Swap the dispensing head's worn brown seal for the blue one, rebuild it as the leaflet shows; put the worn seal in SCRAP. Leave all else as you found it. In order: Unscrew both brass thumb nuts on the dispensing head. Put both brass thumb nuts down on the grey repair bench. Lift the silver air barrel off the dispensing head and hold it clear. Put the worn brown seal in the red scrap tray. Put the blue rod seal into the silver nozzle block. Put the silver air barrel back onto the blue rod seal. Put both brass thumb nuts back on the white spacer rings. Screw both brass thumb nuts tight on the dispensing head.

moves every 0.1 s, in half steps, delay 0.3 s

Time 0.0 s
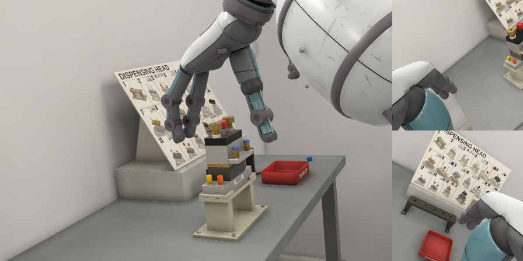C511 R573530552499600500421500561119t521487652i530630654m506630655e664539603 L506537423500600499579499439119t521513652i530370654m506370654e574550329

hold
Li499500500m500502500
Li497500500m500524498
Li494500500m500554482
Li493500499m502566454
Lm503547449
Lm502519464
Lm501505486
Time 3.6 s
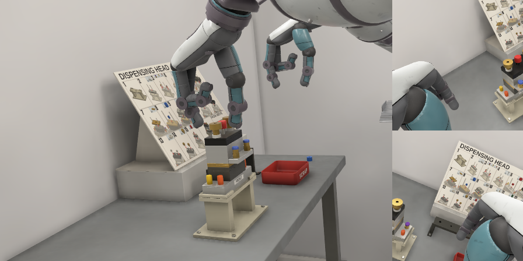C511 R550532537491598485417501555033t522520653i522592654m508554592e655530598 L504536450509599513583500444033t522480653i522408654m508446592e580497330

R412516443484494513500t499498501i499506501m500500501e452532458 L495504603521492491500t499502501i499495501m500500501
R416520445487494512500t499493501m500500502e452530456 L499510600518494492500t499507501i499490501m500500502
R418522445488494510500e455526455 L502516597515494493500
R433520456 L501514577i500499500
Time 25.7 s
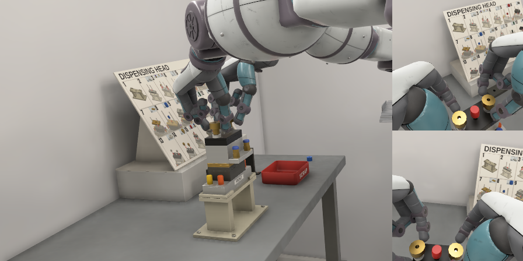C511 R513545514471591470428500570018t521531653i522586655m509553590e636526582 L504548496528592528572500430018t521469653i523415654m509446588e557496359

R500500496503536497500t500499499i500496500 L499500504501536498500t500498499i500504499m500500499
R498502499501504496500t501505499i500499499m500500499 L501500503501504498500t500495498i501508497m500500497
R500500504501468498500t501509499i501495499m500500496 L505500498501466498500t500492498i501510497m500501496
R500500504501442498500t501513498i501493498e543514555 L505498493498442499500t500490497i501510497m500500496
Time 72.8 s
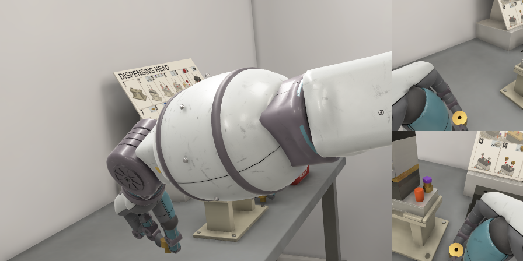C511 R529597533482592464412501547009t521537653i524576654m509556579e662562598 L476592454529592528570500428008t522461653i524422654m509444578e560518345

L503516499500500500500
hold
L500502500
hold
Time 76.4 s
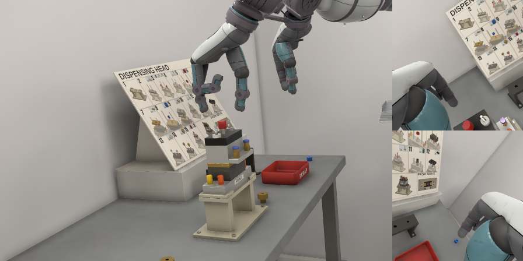C511 R556539567501600500496500600040t521517653i521599654m509554593e658494592 L509539504500600500588500453040t522483653i521401655m509446593e565462382

Lt500503501i501496501m500500505
Lt499512501i503486501m499496525
Lt500522500i506478500m497469550
Lt500525499i507479499m497441552
Lt500519498i505486498m499432532
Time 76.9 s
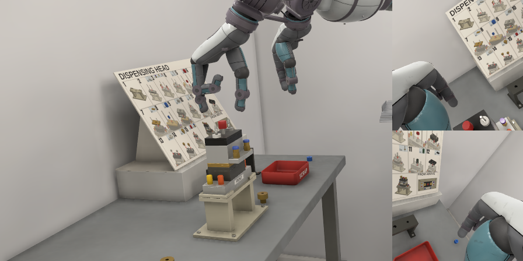C511 R556539568501600500496500600040t521517653i521599654m509554593e659493592 L509539504500600500588500453041t522484653i521399655m509446594e565463382

Lt500509498i503492498m500461510
Lm500479500
hold
Lm500494500
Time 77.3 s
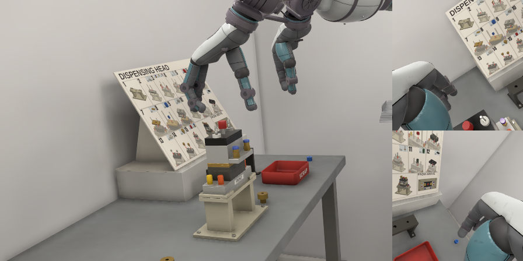C511 R556539568501600500496500600040t521517653i521599654m509554593e659493592 L509539505500600500588500453108t521511653i529373655m505391654e565463382

hold
hold
hold
L499516502t500492501i500502500m500503500
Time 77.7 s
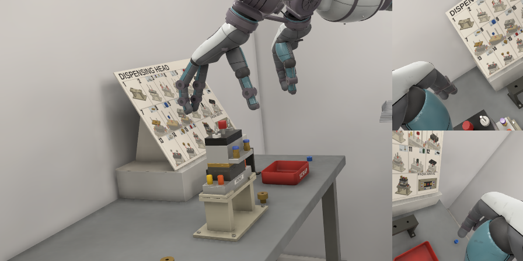C511 R556539568501600500496500600040t521517653i521599654m509554593e659493592 L509539505500600500588500453119t521514652i530372654m506370654e565463382

L499534502t500489501i500506500m500506500
L499554502t500487501i500508500m500509500
L499564502t500489500i500508499m500510500
L497564501t500489500i500508499m500510500
L497558501t500490500i500509500m500511500
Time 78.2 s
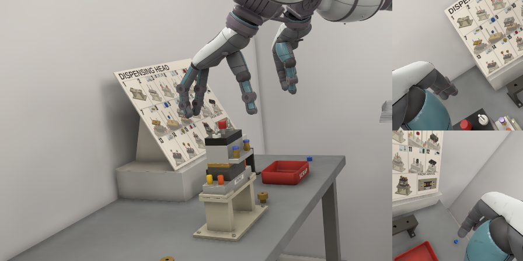C511 R556539568501600500496500600040t521517653i521599654m509554593e659493592 L509542505500600500588500453112t521506653i530376655m506373654e565463383

L500546500t500492500i500510500m500511500
L502538501t500494500i500506500m500511500
L500520500i500505500m500505500
Li500504500m500504500
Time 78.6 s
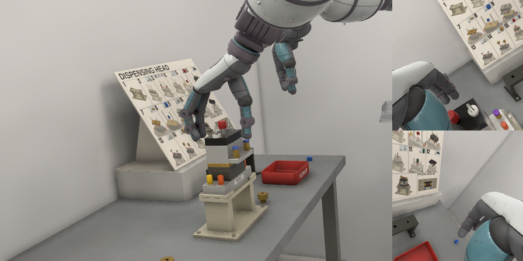C511 R556539568501600500496500600040t521517653i521599654m509554593e659493592 L509555505500600500588500453085t521492653i530388654m506386654e562466385

Lt500494500i500505500m500501500
Lt500500501i500501500m500501500
Lt500498500i500503500m500504500
Lt500496500i500505500m500505500
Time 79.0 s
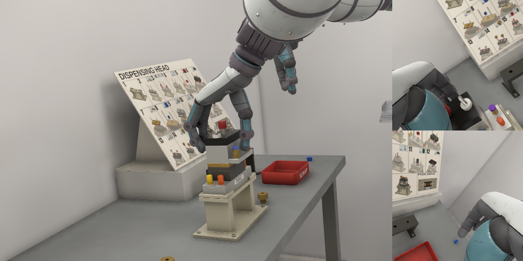C511 R556539568501600500496500600040t521517653i521599654m509554593e659493592 L509560505500600500588500453071t522487653i530396655m506395654e560468386

Lt500496500m500505500
Lt500496500i500505500m500505500
Lt500497500i500505500m500505500
Lt500497500i500505500m500505500
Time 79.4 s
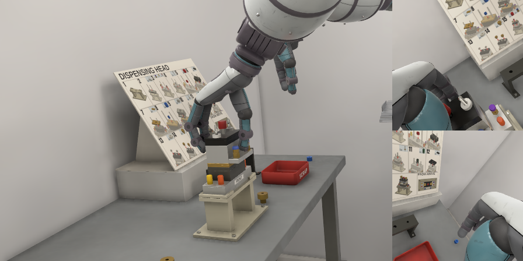C511 R556539568501600500496500600040t521517653i521599654m509554593e659493592 L509560505500600500588500453063t522483653i529400655m506399655e560468386

Lt500496500i500505500m500505500
Lt500496500i500505500m500505500
Lt500496500i501500500m500505500
Lt500499500i500501500m500501500
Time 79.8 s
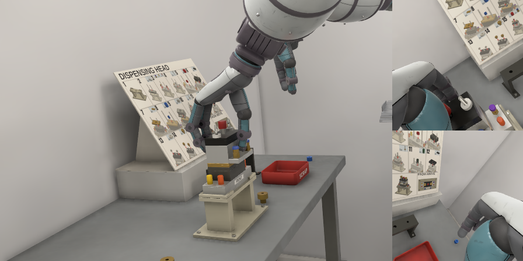C511 R556539568501600500496500600040t521517653i521599654m509554593e659493592 L509560505500600500588500453053t522479653i529407655m506406655e560468386

Lt500490498i500507499m500503499
Lt501480496i500514497m500506498
Lt502475494i500517496m500509497
hold
Lt502474494i499518496m500510497
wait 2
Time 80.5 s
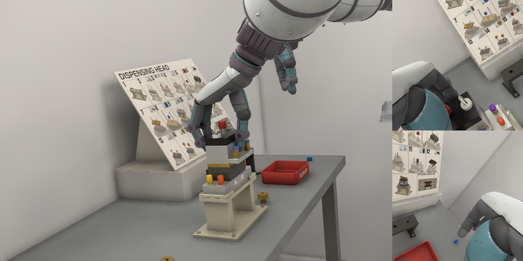C511 R556539568501600500496500600040t521517653i521599654m509554593e659493592 L509560505500600500588500453044t521475653i529410654m505410654e560468386

Rt500499500i500502500
Rt500493501i500509501
Rt500482501i500519501
Rt500475500i500525499
Rt500478497i500520497
hold
Rt500495499
hold
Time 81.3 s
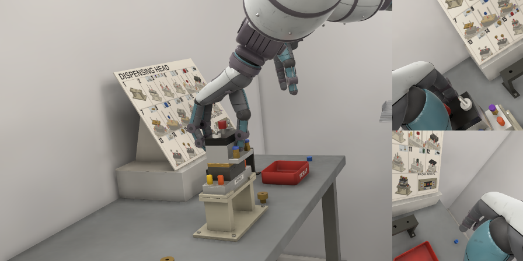C511 R556539568501600500496500600067t521499654i521619655m509554593e659493592 L509560505500600500588500453044t521475653i529410654m505410654e560468386

Ri501500500
Rt500508501i500497501 L500494500
Rt500511502i500494502 L501482498
Rt500513501i500491502 L500470500
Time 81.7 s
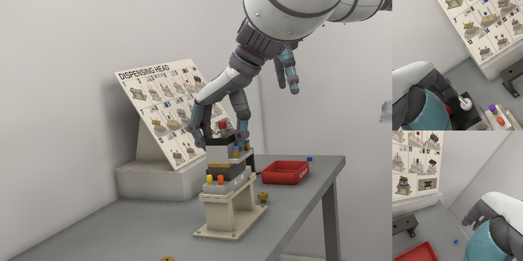C511 R556539568501600500496500600085t521487652i521630653m509554593e659493592 L509560505500600500588500453044t521475653i529410654m505410654e560468386

Rt500511500i500489501 L502458501
Rt500511500i500490500 L502452501
Rt500510500i500490500 L502450501
Rt500508499i500490500 L502454501
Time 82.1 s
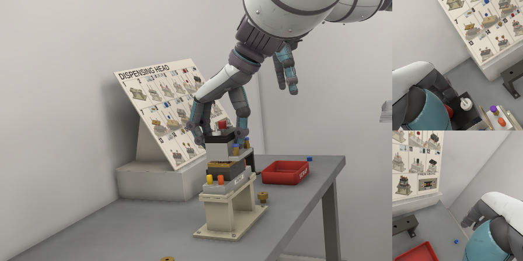C511 R556539568501600500496500600071t521497653i521623655m509554593e659493592 L509558505500600500588500453044t522475653i529410654m505410654e561467385

Rt500505498i500490497 L501456498
Rt500504495i500490491 L501458498
Rt501505493i500497497 L500458500
Ri500499497 L502456501
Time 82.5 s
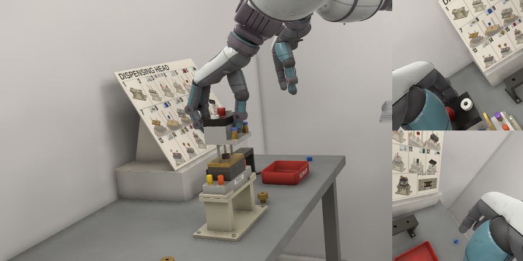C511 R556539568501600500496500600051t521510653i521609655m509554593e659493592 L509549505500600500588500453044t522475653i529410654m505410654e563465384

Rt500501503i500497500m500500499 L502456501
Rt500499501i501498496m499500500 L503456499
Rt500500498i500500498 L503456499
R497500492500498500500t501504490i501499495m500500501e498492495 L498452493
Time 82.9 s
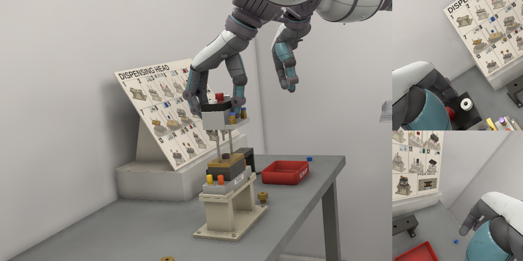C511 R556539568501600500496500600040t522517646i521601650m509554593e659493592 L509541505500600500588500453044t522475653i529411654m505410654e565463383

R489500483500492500500t502507486i502496491e495474485 L490446481
R475500465501484498500t501509489i502492490e487472478 L482446463
R458500441503474499500t501510494i502491493e472484472 L474452445
R447502426503466499500t500509498i501491497e461494468 L467462436
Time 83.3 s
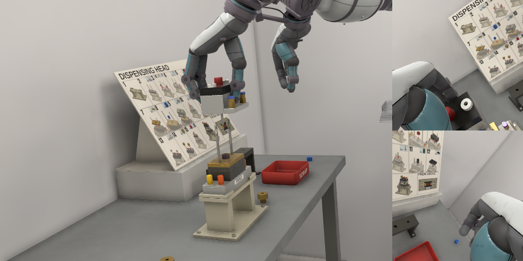C511 R555539567501600500495500600038t523518645i522598646m508554593e658492592 L509532505500600500588500453044t522475653i529411654m505410654e567461382

R442504422501462498500t500498501i500500499m500500499e457500467 L462472432
R441504424501462498500t500493501i500499500m500500499e458500465 L462482430
R441502424500464500500t500496500i500497500m499500500e458504465 L464490431
R442500422500464500500t500503499m500500501e457504462 L464496431
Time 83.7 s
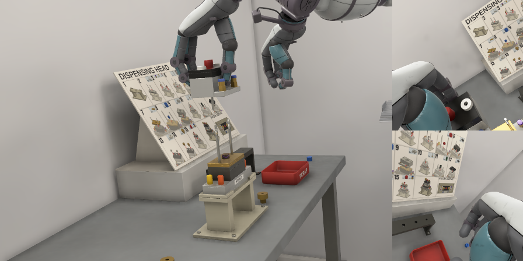C511 R548539557502600501478499598020t524530634i525587635m508554593e653488586 L504523495500600500588500453044t522475653i529411654m505410654e569463374

R442502422500462500500t500503499e458510465 L462500430
R442504422500462500500t500505499i500499500e458524469 L462506430
R442506422500462500500t500504500e455526466 L464510431
R442510422500462500500t500501500i500499500m500500499e457522462 L463512433
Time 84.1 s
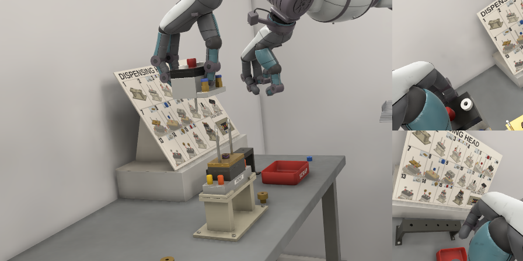C511 R535540541504600503453499588023t524526634i525584635m508554593e643489577 L496522480500600500588500453044t521475653i529411654m505410654e569469363

R441510424500462500500t500502499i500496499m500500497e458516458 L464512431
R443516425500462500500t500502500i500501500m500500499e461522462 L464514431
R444518427500464500500i500501500m500500501e462522460 L464510431
R455524438500470500500e470522467 L470510439
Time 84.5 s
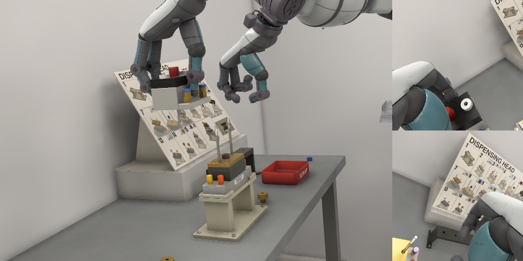C511 R522541524505600505430500572017t524531634i525583635m508554593e634493569 L487524465500600501588500453044t522475653i529411654m505410654e570477353

R469528458497478501500e479522481 L477508455
R483536478497488501500 L487502474
R496546494499494502500 L497496490
R502548501499498502500
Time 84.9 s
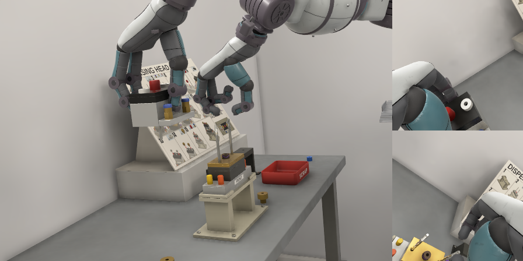C511 R511545509505600507415501552016t524533633i526583635m508554593e625497560 L480528451500600501588500453044t522475653i529411654m505410654e571486345

R503542503
R502528501
hold
R501502498
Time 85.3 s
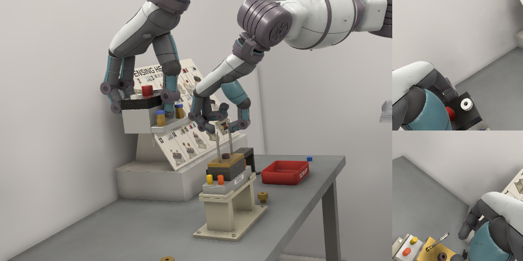C511 R509554506504600507412501547016t524533634i526583635m508554593e623502560 L478529448500600501588500453044t522475653i529411654m505410654e571488344

hold
R502500501
hold
hold
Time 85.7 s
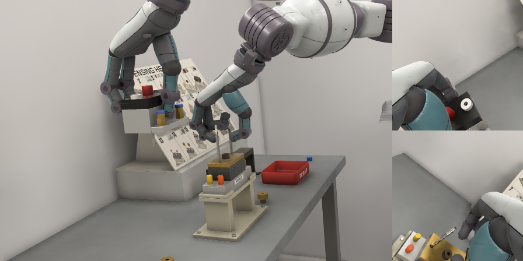C511 R509558506504600506412501547016t524533634i526583635m508554593e623505561 L478529447500600500588500453044t522475653i529411654m505410654e571488344

R502498501 L502494501
hold
Lt501474494m501509498
L502494501
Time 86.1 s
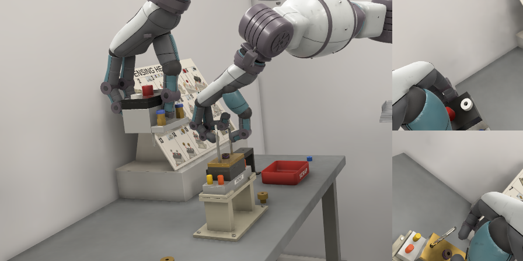C511 R509558507504600506412501547016t524533634i526583635m508554593e623505561 L478529448500600500588500453044t522475653i529411654m505410654e571488344

hold
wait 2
R503504499
R503508499
R501510498e502498501
